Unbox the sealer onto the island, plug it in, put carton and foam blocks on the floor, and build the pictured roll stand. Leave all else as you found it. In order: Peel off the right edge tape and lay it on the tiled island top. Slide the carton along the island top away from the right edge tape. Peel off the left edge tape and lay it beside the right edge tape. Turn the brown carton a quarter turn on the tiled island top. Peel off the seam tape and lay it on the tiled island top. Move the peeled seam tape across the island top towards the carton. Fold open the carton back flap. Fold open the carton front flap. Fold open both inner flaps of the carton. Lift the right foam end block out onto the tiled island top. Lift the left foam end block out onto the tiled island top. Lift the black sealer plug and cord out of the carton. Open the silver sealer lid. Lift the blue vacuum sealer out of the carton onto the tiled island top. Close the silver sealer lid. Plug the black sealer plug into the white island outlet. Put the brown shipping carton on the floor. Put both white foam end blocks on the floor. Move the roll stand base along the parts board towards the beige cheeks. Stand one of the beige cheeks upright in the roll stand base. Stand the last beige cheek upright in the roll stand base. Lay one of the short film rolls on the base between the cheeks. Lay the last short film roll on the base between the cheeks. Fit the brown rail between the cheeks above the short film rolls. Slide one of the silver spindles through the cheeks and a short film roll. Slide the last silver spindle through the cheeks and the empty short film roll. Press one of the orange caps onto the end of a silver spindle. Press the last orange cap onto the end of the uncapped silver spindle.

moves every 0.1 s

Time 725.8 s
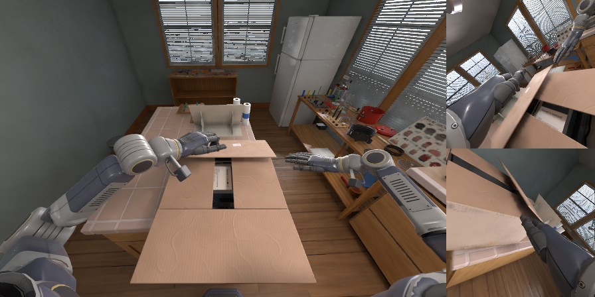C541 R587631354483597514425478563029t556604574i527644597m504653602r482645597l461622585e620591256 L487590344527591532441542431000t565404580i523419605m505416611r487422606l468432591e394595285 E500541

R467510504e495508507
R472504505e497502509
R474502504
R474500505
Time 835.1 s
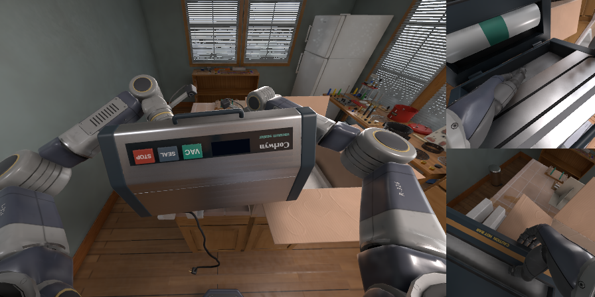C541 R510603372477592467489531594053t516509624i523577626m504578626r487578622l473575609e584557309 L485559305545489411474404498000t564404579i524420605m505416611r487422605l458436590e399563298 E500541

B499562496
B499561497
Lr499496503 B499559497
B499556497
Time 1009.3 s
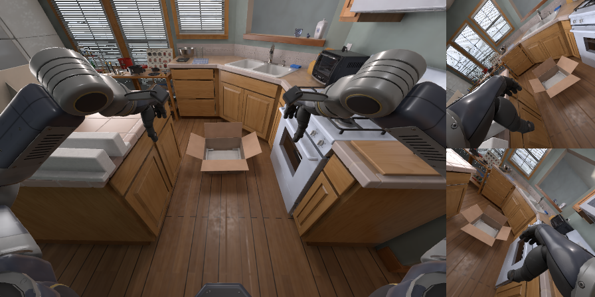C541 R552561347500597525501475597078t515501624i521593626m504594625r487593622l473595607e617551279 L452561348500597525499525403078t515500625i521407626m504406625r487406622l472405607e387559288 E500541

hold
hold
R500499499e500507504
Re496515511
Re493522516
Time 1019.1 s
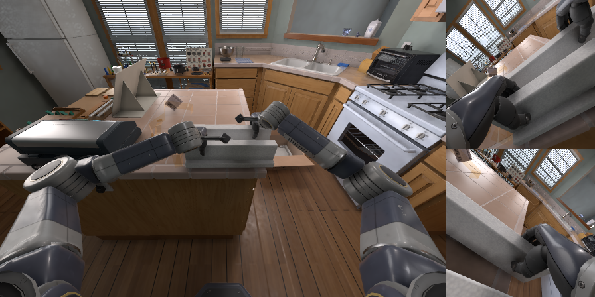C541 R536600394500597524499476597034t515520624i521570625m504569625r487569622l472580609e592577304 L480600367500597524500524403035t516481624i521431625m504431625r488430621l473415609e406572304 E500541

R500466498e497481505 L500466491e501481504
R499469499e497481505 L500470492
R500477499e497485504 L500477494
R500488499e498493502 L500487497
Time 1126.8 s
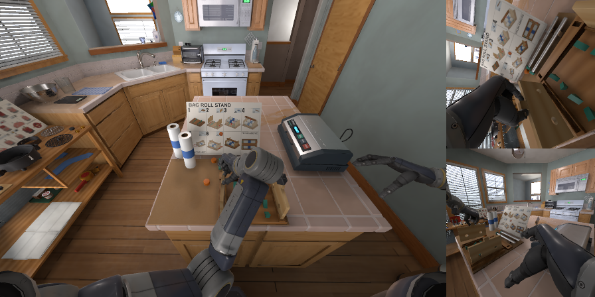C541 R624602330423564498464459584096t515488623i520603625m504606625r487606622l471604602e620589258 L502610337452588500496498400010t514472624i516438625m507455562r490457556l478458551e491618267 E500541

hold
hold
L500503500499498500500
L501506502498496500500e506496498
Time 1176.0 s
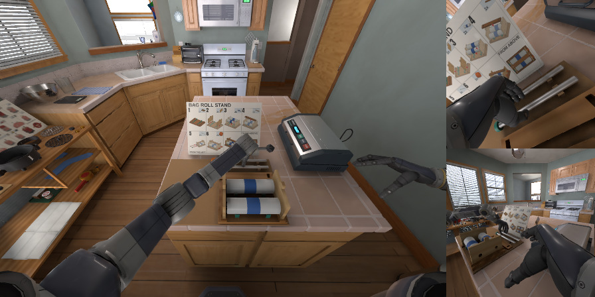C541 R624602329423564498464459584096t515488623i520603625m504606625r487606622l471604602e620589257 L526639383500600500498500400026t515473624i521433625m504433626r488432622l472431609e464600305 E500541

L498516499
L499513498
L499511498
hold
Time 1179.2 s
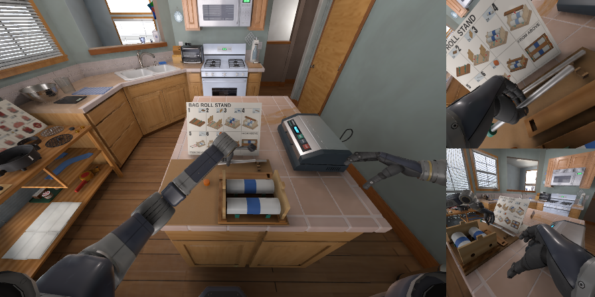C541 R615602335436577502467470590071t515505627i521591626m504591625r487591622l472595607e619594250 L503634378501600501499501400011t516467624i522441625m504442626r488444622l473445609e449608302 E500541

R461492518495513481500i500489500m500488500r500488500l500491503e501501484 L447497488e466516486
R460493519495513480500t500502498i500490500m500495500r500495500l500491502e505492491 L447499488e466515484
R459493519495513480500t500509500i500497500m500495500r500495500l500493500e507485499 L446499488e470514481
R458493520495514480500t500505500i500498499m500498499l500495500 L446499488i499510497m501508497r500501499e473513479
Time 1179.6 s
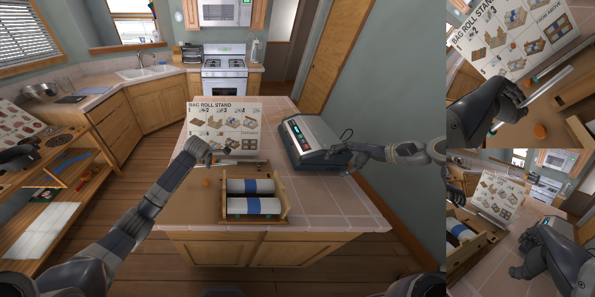C541 R599599344464593505480487597056t515510625i521580626m504581625r487581622l472583609e621591246 L480633373500600500499500400011t516467624i522441625m504442626r488444622l473445609e434615294 E500541

R456494521495513480500t501522498i499488498m500492499 L446500487
R454496521495513480500t500504500i500499500m500499500 L448501484
R452499521495512482500t500515498i500494500m500496500 L455502477
R450503521497510485500t499493501i500506501m500502501e492467552 L465504469
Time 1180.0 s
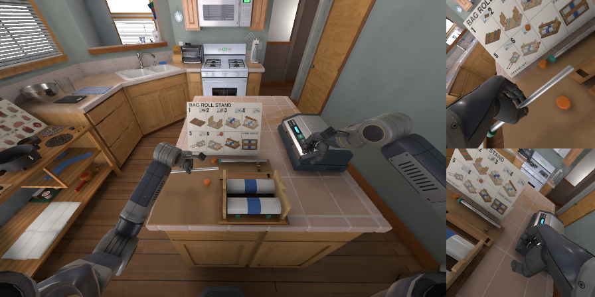C541 R580599354493600501496498600037t515524624i521574625m504577625r487580622l472582609e624576260 L459634365501600500499500400010t516467624i521441625m504442626r488444621l473445609e425622282 E500541

R450509520498507490500m500502500e485478552 L477506463
R451513518499504495500i500505500e481490547 L486506460t500481494m500508496r499500500
R451516516t500497500e478499542 L491505465
R452517515500501500500e475504539 L495504473
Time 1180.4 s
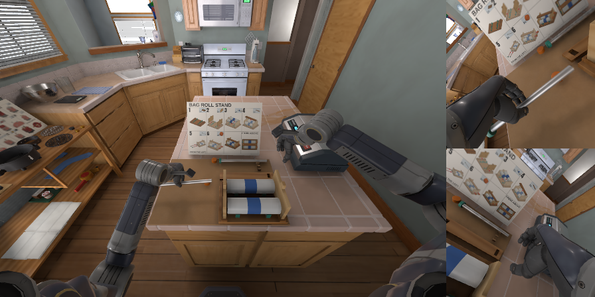C541 R558605362500600500501500600050t515515625i521579625m504579625r487580622l472582609e616569281 L453637349501600501499501400010t516467625i521441626m504442626r487443621l473445609e426630266 E500541

R452518515e473504537 L497503485
R452519515e470505535
R456525513e471510529
R461532510e473514523
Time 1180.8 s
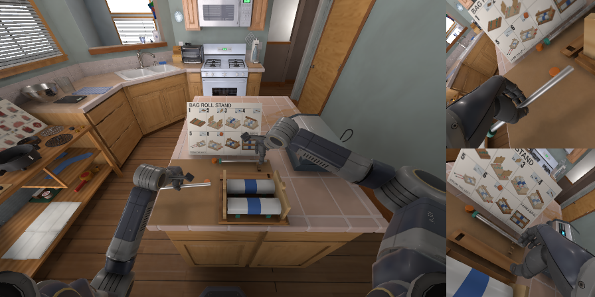C541 R538616369500600499501501600050t515515625i521579625m504579625r487580622l472582609e604572296 L452638347500600500499500400010t516467625i521441626m504442626r487443621l473445609e428632262 E500541

R471540506e478519515
R481545502e484523507
R489540499e489522502
R493531498e493517500
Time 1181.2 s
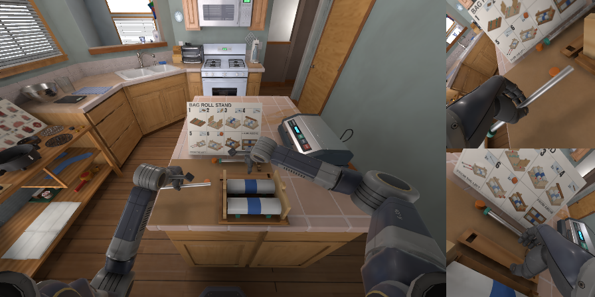C541 R530634370500600500501500600050t515515625i521579625m504580625r487580622l472582609e596581300 L453638347500600500499500400010t516467625i521441626m504442626r487443621l473445609e427632262 E500541

R497517499 Lt499481493m501509495r501500500
R499505499
hold
hold
hold
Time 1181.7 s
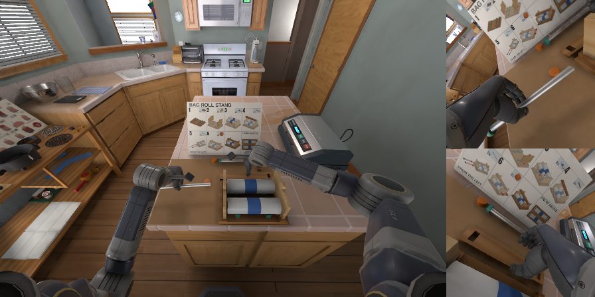C541 R529637370500600500501500600050t515515625i521579625m504580625r487580622l472582609e595583300 L453637347500600500499500400010t516467624i521441626m504442626r488443621l473445609e427632262 E500541

hold
hold
L501500499
hold
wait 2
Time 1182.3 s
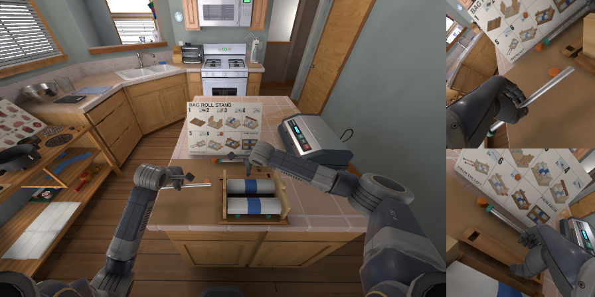C541 R529637370500600500501500600050t515515625i521579625m504580625r487580622l472582609e595583300 L453638347500600500499500400010t516467624i521441626m504442626r488443621l473445609e427632262 E500541

R500507498
R500514498
R501519498
R501521499500499500500
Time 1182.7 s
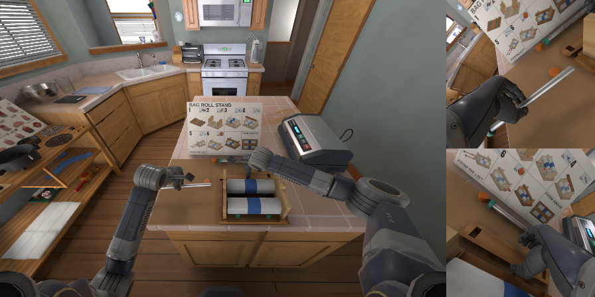C541 R529644370500600500501500600050t515515625i521579625m504579625r487580622l472582609e595587299 L453638347500600500499500400010t516467624i521441626m504442626r488443621l473445609e427632262 E500541

R501516500
R501510501e497502501
R500508501
R500507501
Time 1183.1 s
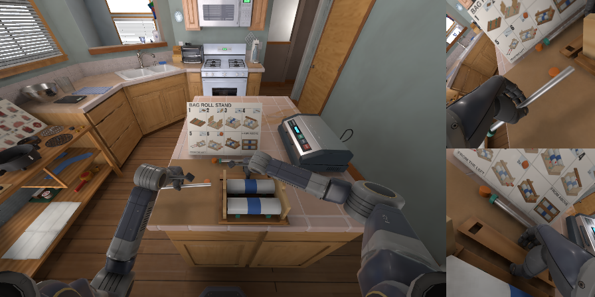C541 R529649371500600500500500600050t515514625i521579625m504579625r487580622l472582609e594589299 L453638347500600500499500400010t516467624i521441626m504442626r488443621l473445609e427632262 E500541

Lt498482493r500499501
R500503500
hold
Ri500496500m500496500r500496500l500497500 Lr500502500
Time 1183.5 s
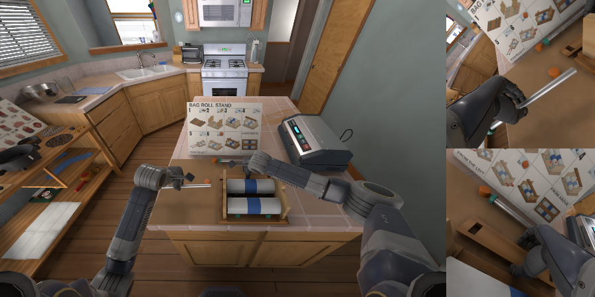C541 R529649372500600500500500600051t515513625i521578625m504579625r487579622l472582609e594589299 L453638348500600500499500400011t515467624i521442625m504442626r488442622l473445609e427632263 E500541

Ri500489500m500489500r500488500l500489500
Rt501501499m500489500l500489500
Rt501507499i500499500m500502500r500498500l500497500
Rt501515498i500496498m500505499 Lt500481493r500503499
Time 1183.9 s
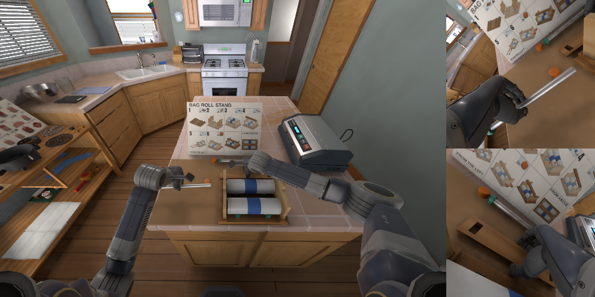C541 R529649372500600501500499600043t515515624i520575625m504573625r487571622l472573610e594589299 L453638347500600500499500400011t515467624i521442625m504442626r487443623l473445609e427632262 E500541

R500503496t501522497i500492498m500502499
Rt501521496i500490498m500498499
Rt502522495i500489498m500494499r501496499l500498500
Ri500487498m500493499l500496500
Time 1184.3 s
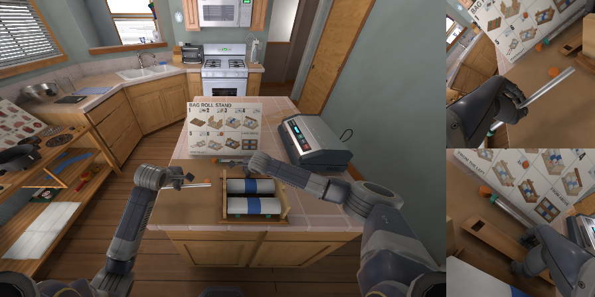C541 R529649372500600500500500600037t515521624i521573625m504574624r487573622l472574610e594589299 L453638348500600500499500400010t515467624i521442625m504442625r487443622l473445609e428632263 E500541

hold
Rt502522495
Rm500495499
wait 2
R500497499
R500490499
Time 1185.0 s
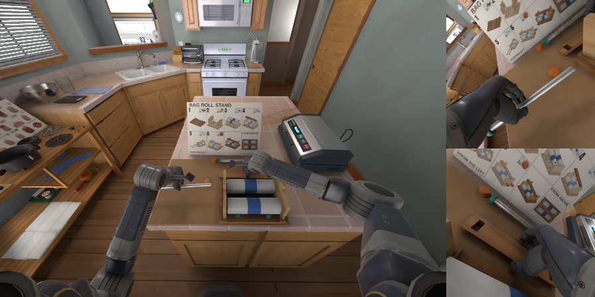C541 R529648372500600500500500600037t516521624i521572625m504572625r488572621l472570610e594589299 L453638347500600500499500400010t515467624i521442625m504442625r487443622l473445609e427632263 E500541

R500482499
R500475498
R500466498e503482505
R500460498e504476506
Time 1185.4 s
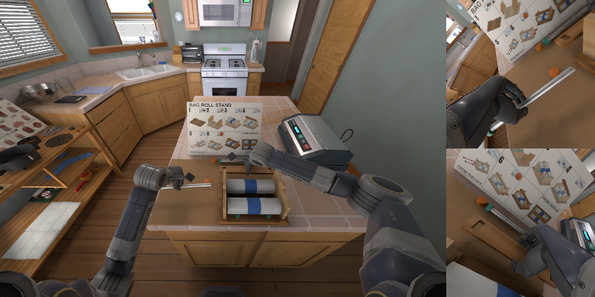C541 R529638371500600500500500600037t516521624i521572625m504572625r488572621l472570610e595584300 L453638347500600500499500400010t515467624i521442625m504442625r487443622l473445609e427632262 E500541

R500457499
R500457499
R500458497 Lt500482494
R499460491e503480502
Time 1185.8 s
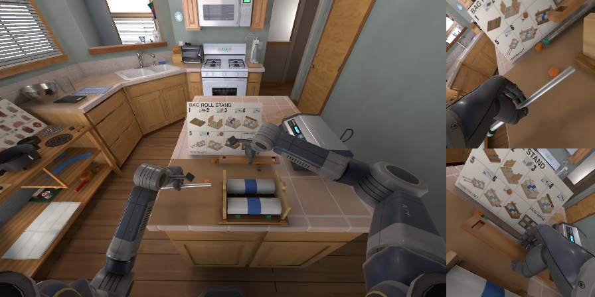C541 R529620371500600500500500600037t516521624i521572625m504572625r488572621l472570610e596575302 L453638347500600500499500400010t515467624i521442625m504442625r487443622l473445609e427632262 E500541

R500468476t500521495i500487497m500494499e508483497
R500479461e512491492
R500489452e514497489
R500496448500501500500e513500489
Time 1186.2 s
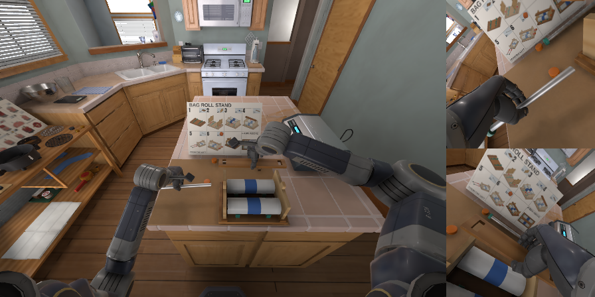C541 R529610356500600500500500600037t516521624i521572625m504572625r488572621l472570610e602570299 L453638347500600500499500400011t515468624i521442625m504442625r487443622l473445609e428632262 E500541

R500500447e510502490
R499502450e510502491
R499506467e506505494
R500510485e501508497
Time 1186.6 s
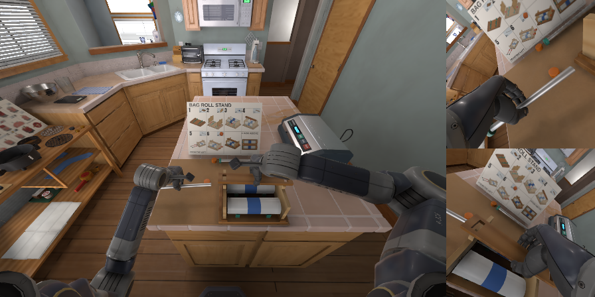C541 R529611336500600501501499600037t516521624i521572625m504572625r488572621l472570610e606571295 L453638347500600500499500400011t515468624i521442625m504442625r487443622l473445609e427632263 E500541

R500508495e500504499
hold
hold
hold
hold
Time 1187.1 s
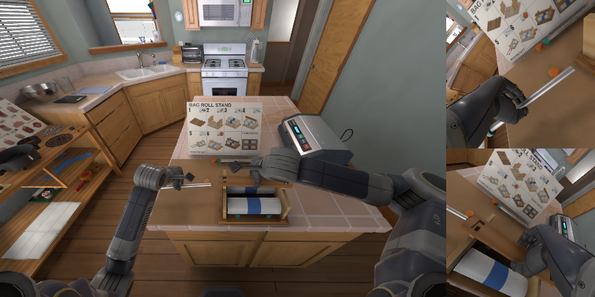C541 R529613336500600500501500600037t516521624i521572625m504572625r488572621l472570610e606572294 L453638347500600500499500400011t515468624i521442625m504442625r487443622l473445609e427632263 E500541

R500500499500499500500
R500502499501498500500
R501503498502498500500
R501503498t499521495m501494498r500498500
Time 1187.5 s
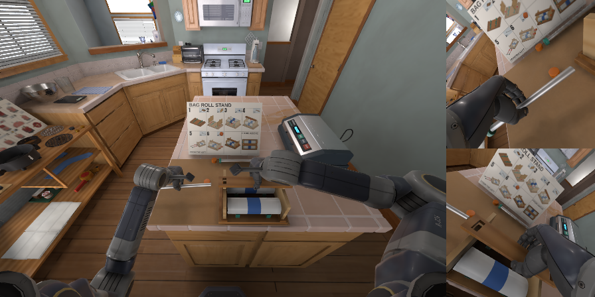C541 R529614336500600502499498600037t516521624i521572625m504572625r488572621l472570610e607573293 L453638347500600500499500400011t515468624i521442625m504442625r487443622l473445609e427632263 E500541

R500503499
R500504499
R500504499
R500504499
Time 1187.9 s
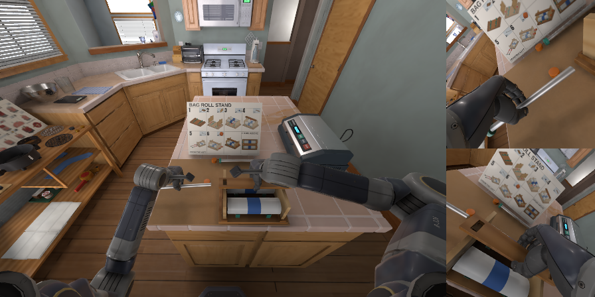C541 R529616336500600502499498600037t515521624i521572625m505573625r488573622l472570610e607574293 L453638347500600500499500400011t515468624i521442625m504442625r487443622l473445609e427632263 E500541

R500505499
R500505498
R500505498
R499505499
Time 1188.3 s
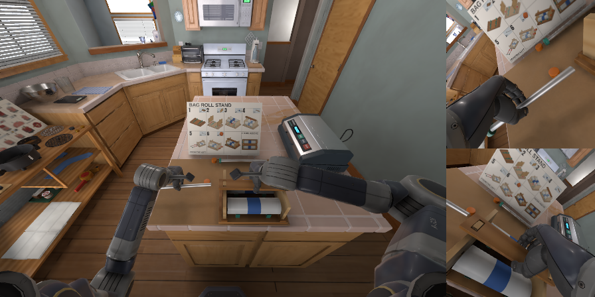C541 R529619336500600502499498600037t515521624i521572625m505573625r488573622l472570610e607576292 L453638347500600500499500400011t515468624i521442625m504442625r487443622l473445609e427632263 E500541

R499503499
hold
hold
R500500499
R500501499
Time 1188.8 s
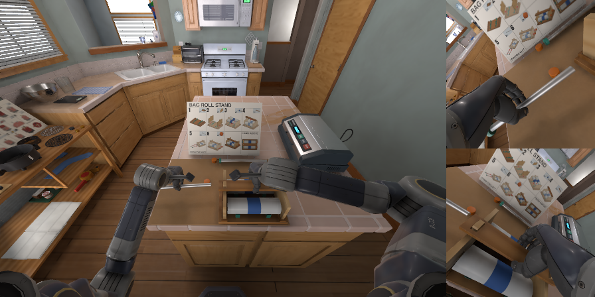C541 R529620336500600502499498600037t515521624i521572625m505573625r488573622l472570610e607576292 L453638347500600500499500400011t515468624i521442625m504442625r487443622l473445609e427632263 E500541

R500502499
R500503498
R500504498t501521495r500496499
R500499499 Li499510496r501503499
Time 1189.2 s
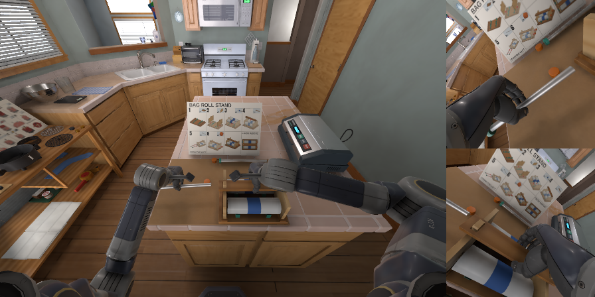C541 R529620336500600502499498600037t515521624i521572625m505573625r488573622l472570610e607577292 L453638348500600500499500400011t515468624i521442625m504442625r487444622l473445609e427632263 E500541

hold
hold
hold
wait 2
R500500498t501516496i499490498m500495498r500498500
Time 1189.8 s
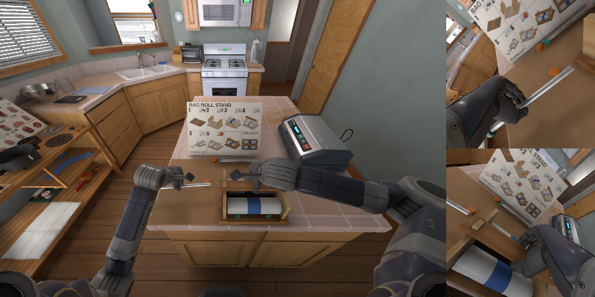C541 R529620336500600502499498600037t515521624i521572625m505573625r487572622l472570610e607577292 L453638347500600500499500400010t515468624i521442625m504443625r488444622l473445609e427632263 E500541

Rt500506499i500497499m500498499r500499500
Rt500499500i500501500m500501500r500501500l500501500
Rt500498500i500502500m500502500r500502500l500503500
Rt500497500i500503500m500503500r500504500l500504500
Rt500496500i500504500m500504500r500505500l500505500
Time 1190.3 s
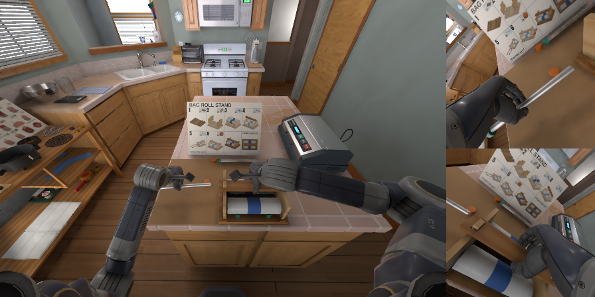C541 R529620336500600502499498600042t515518624i521575625m505575625r487575622l472573610e607577292 L453638347500600500499500400010t515468624i521442625m504443625r488444622l473445609e427632263 E500541

Rt500495500i500505500m500505500r500506500l500510500
hold
Rm499502500
Ri500501500
hold
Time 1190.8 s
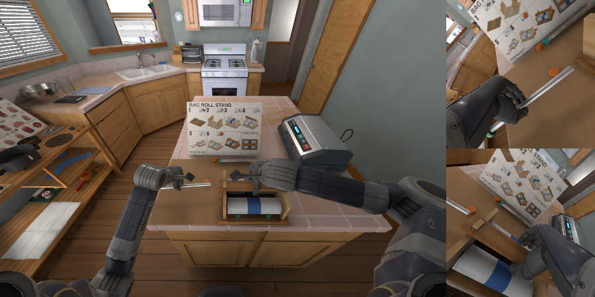C541 R529620336500600502499498600052t515513624i521580625m504580625r487581622l473583610e607577292 L453638347500600500499500400010t515468624i521442625m504443625r488444622l473445609e427632263 E500541

Rl501500500
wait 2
R500498499
R500492499
R501484499
R506476498
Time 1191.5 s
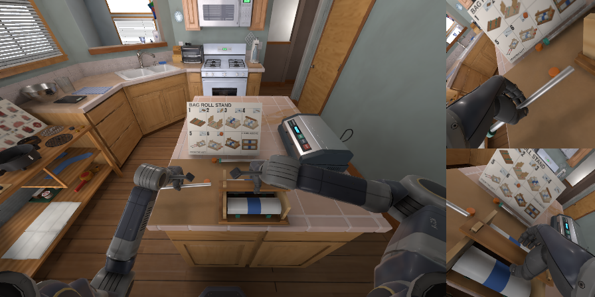C541 R529617336500600502499498600052t515513624i521580625m504580625r487581622l473583610e607575292 L453638347500600500499500400010t515468624i521442625m504443625r488444622l473445609e427632263 E500541

R514471498
R530475498e521488476
R545480498e530492460
R551482499501498500500e529499452
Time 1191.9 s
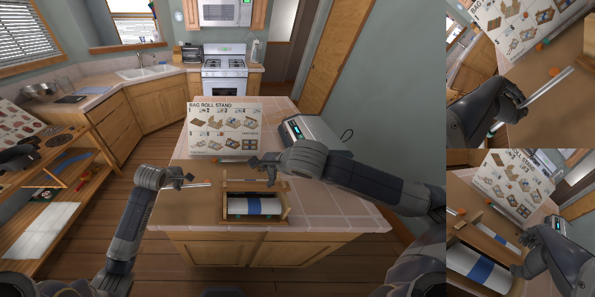C541 R542605335500600502499498600052t515513624i521580625m504580625r487581622l473583610e616571282 L453638347500600500499500400010t515468624i521442625m504443625r488444622l473445609e428632262 E500541

R550484501502496501500e524506449
R544489507505489503500e519516445
R536495512508482504500
R528498515511479504500
